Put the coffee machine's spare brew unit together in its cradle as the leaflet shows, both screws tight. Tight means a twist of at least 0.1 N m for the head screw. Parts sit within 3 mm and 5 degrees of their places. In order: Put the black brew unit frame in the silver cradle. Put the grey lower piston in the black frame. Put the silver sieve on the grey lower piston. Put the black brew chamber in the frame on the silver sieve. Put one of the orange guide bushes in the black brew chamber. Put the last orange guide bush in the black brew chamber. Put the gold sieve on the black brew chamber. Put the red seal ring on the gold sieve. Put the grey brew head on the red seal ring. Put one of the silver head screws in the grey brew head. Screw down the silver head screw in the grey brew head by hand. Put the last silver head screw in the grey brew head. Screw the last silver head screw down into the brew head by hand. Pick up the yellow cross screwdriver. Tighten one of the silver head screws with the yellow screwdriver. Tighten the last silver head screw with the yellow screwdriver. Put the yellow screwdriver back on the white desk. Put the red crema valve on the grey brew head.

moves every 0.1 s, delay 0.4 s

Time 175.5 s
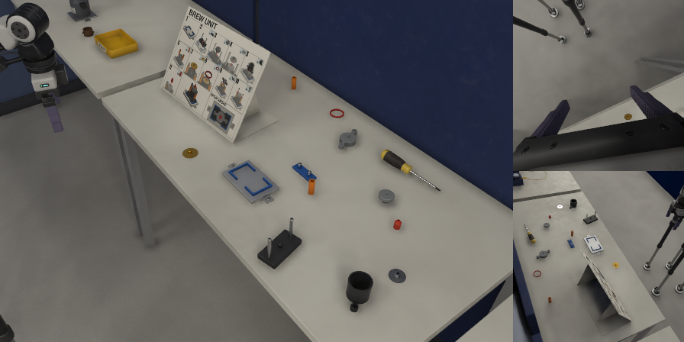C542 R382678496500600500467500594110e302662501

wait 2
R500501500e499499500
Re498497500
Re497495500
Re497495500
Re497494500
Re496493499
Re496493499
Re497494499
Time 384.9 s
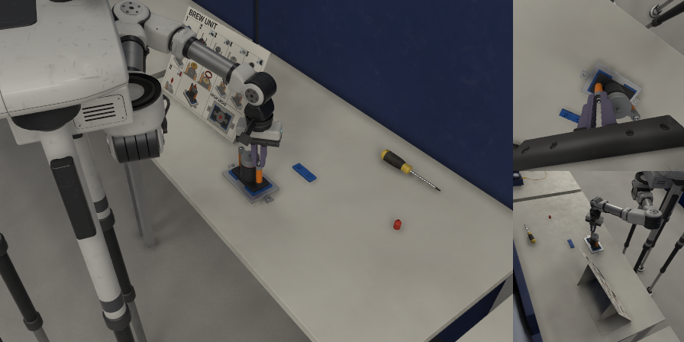C542 R501725506500600499404500528010e423642544

R500500500500550500500
R500500501500551500500
R500499501500551500500
R501499501500547500500
R501499500500531500500
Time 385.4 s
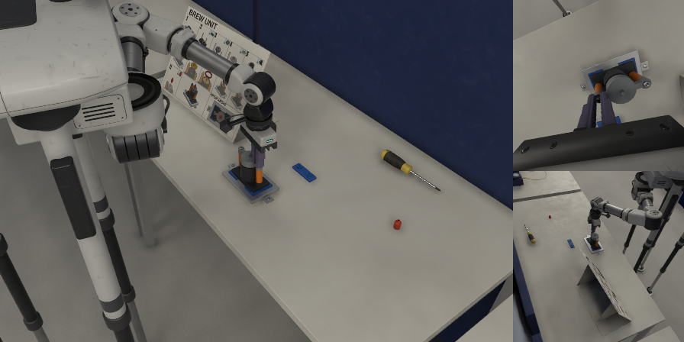C542 R501725506499600500459500591010e422644544

hold
hold
hold
R500499499500500499514
R500499499500500499506
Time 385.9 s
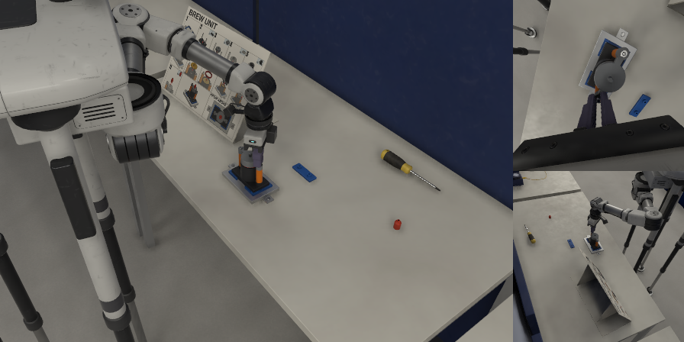C542 R501725507499600500528500596010e422644544

hold
hold
hold
R500501501
R500501501499488500500
R500500500499467500500
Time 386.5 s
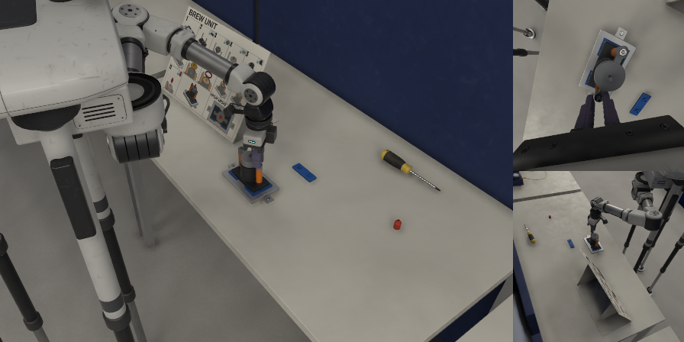C542 R501724506500600501529500596016e422644544

R500500500500450500500e501501500
R500500500500443501500
R500500500500442500500
R500500500500441500500
R500500500500441500500
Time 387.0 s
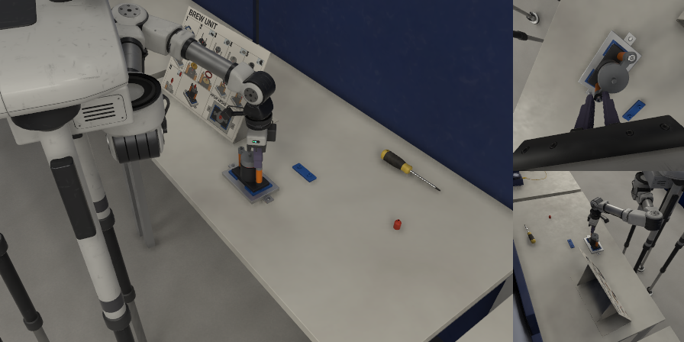C542 R501724506500600500501500600016e421644544

R501500500500441500500
R501500500500442500500
R500500500500442500500
R500500500500442500500
R500499500500442500500
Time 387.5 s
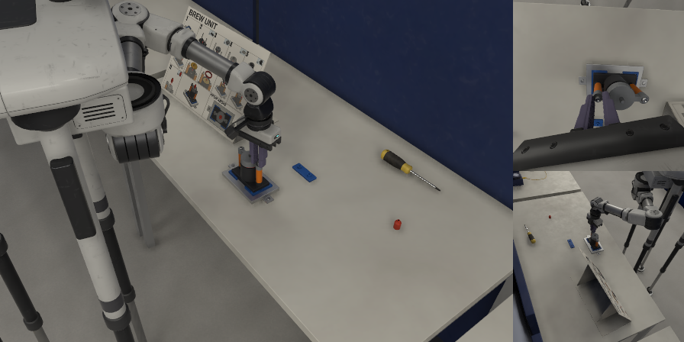C542 R501724507500600500416500554016e422643544

R500499500500442500500e499499500
R500500500500441499500
R501500500500441499500
R501500500500442500500
R501500500500442500500
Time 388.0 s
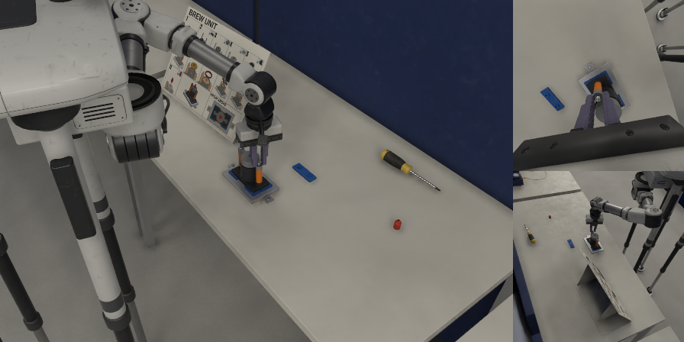C542 R501724507500600500409500458016e423641544

R500500500500442500500
R500500500500442500500
R500500500500441500500
R500500500500441500500
R500500500500442500500
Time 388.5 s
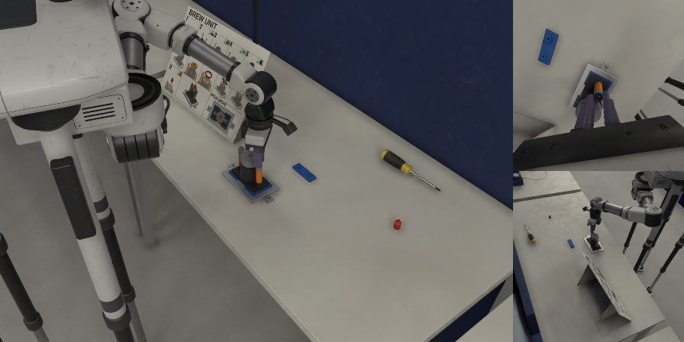C542 R502724507500600500487500401016e423639543

R500499500500442500500
R500500500500442500500e499497500
R500500500500454500500
R500500500500475500500
hold
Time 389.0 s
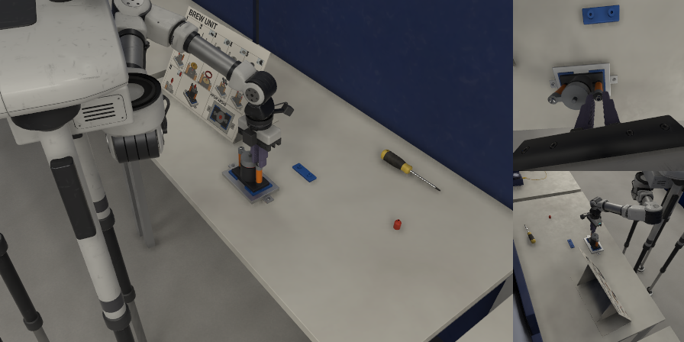C542 R501724507500600500577500436016e424636542

hold
R500500500500500500484
hold
hold
hold
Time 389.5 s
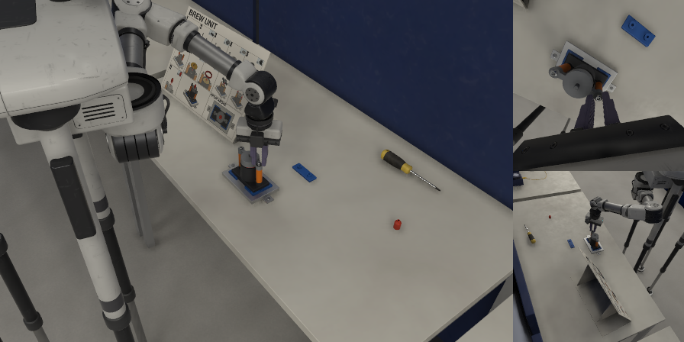C542 R501724507500600500599500483016e424635542

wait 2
R500500500500512500500
R500500500500534500500
R500500500500551500500
R500500500500557500500
R500500499500558500500
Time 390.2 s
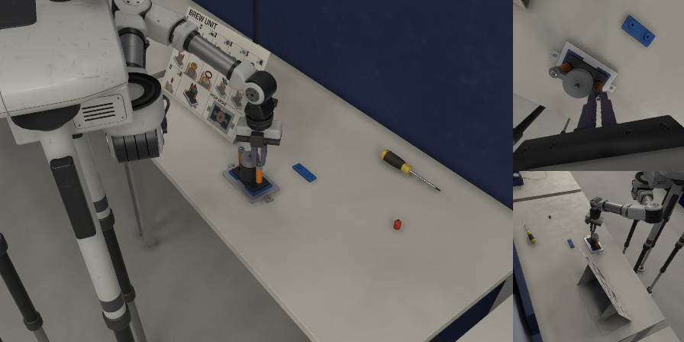C542 R501724507500600500599500483009e424635542

R500500499500559500500
R500500500500559500500
R500500500500558500500
R500501500500558500500
R500501499500558500500
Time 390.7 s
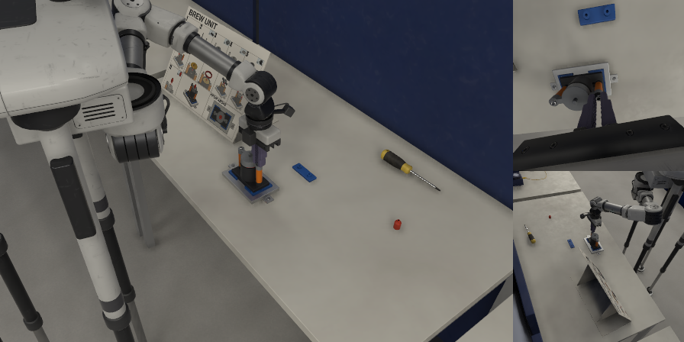C542 R501724507500600500558500418009e424637543

R500501499500558500500
R500500499499558500500e496509502
R500500500499559500500
R500500500500559500500
R500500499500558500500
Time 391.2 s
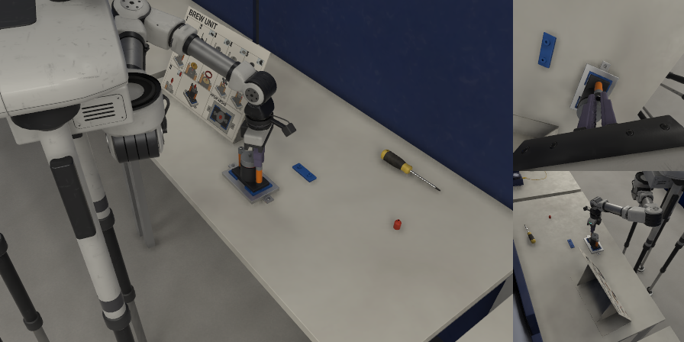C542 R502724507500600500462501408009e423639543

R500500499500558500500
R500500500500558500500
R500500500500559500500
R500500500500559500500
R500500500500558500500
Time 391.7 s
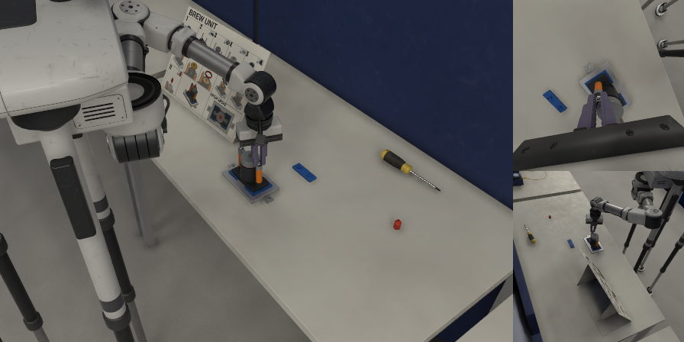C542 R502724507500600500401500483009e422642544

R500500500500558500500
R500501500500558500500
R500501500500559500500
R500501500500559500500
R499501500500546500500
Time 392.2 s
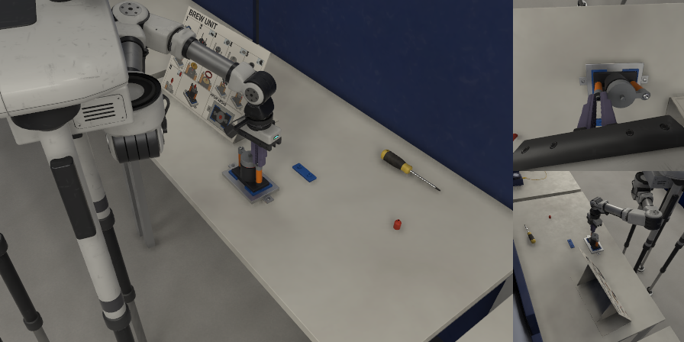C542 R501724506500600500433500574009e422643544

R499500500500525500500
hold
hold
hold
R500500500500500500515
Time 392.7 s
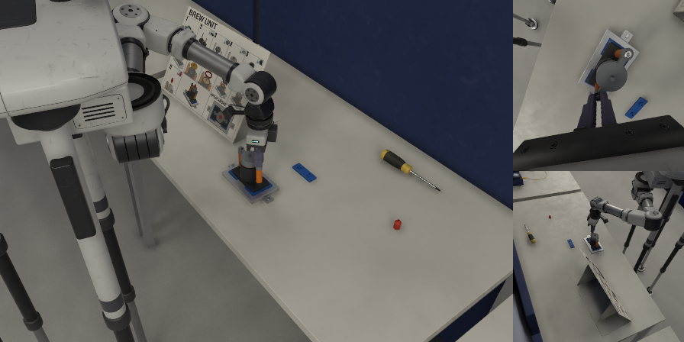C542 R501724506500600500523500597009e422644544

R500500500500500500506
hold
hold
hold
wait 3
R500500500500488500500
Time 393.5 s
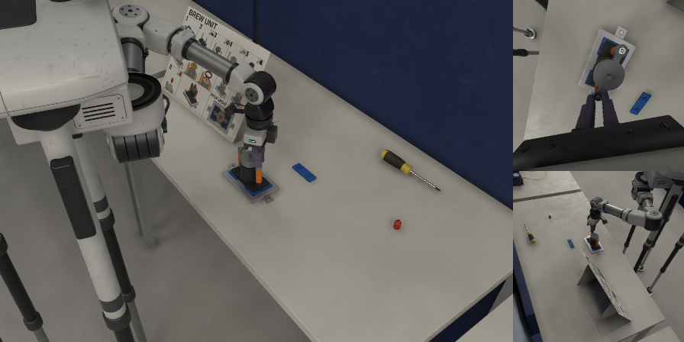C542 R501724506500600500530500596021e422644544

R500501500500466500500e501502500
R500501500500449500500
R500500500500443500500
R500499500500442500500
R501500500500441500500
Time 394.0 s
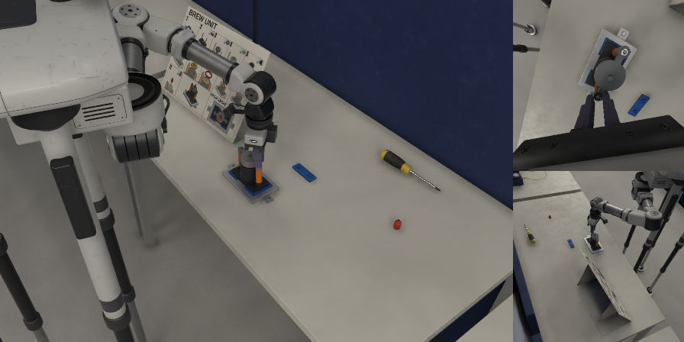C542 R501724506500600500519500598015e422644544

R501500500500441500500
R500500500500442500500
R500500500500442500500
R500500500500442500500
R500500500500441500500e500499500
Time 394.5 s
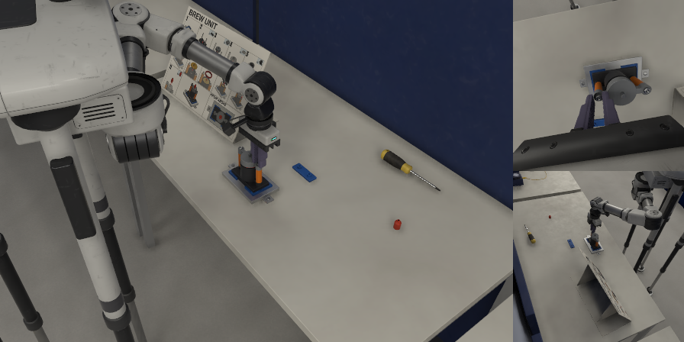C542 R502725506500600500429500570015e422643544

R500500500500441500500
R500500500500442499500
R500500500500442499500
R499500500500442500500
R500500500499441500500
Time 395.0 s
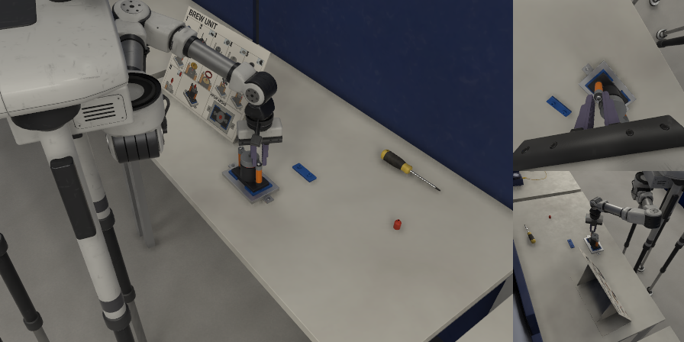C542 R502725507500600500403500477015e423641544

R500500500500442500500
R500501500500442500500
R500500500500442500500e500499500
R500500500500441500500
R500500500500441500500
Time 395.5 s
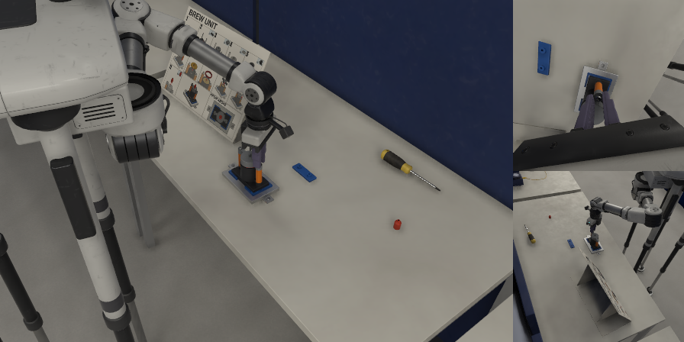C542 R502725507501600500468500405015e423640543

R500500500500442500500
R500500500500442500500
R500499500500442500500
R500499500500454500500
R500500500500475500500
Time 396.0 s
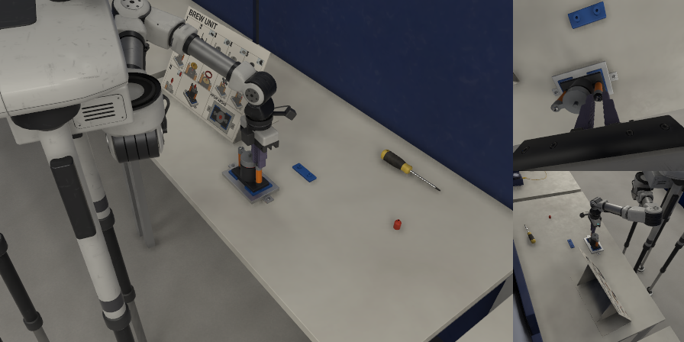C542 R501725507500600500563500422015e423638543

hold
hold
R501500500500500500485
hold
hold
